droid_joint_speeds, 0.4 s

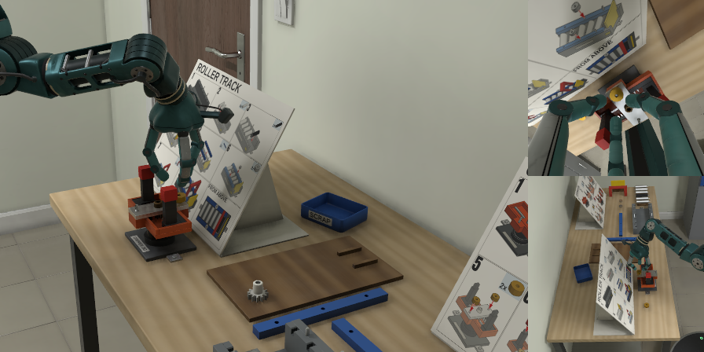R joints 68 23 82 36 -88 117, 308 -396 133, 0 1 -100, -100 2 0, 32, tips 0 -24 152, 21 12 152, -21 12 153. Torso joints 840. Base. Camera -606 -1254 646, 75 54 -38, 59 -81 1

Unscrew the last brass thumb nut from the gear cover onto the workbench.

[0.00, 0.00, -0.33, 0.03, 0.25, -0.22, 0.78, 0.000, 0.000, 0.000, 0.000, 0.000, 0.000, 0.000, 0.000, 0.000, 0.000, 0.000, 0.000, 0.000]
